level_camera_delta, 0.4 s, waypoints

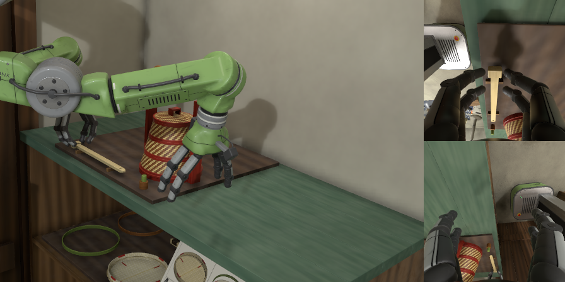R 4 475 1093, -13 98 16, -78 0 -62, 126, tips 18 -74 147, 18 74 147, -18 74 147, -18 -74 147. L -347 561 1550, 17 97 -18, 73 0 68, 31, tips 19 24 147, 18 -24 147, -18 -24 147, -18 24 146. Base. Camera 1405, 3 33 95, 100 -8 0

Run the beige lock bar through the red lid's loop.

R500500500500500500500i500500500 L500511500501500500499m500500500r500500500 B500500500
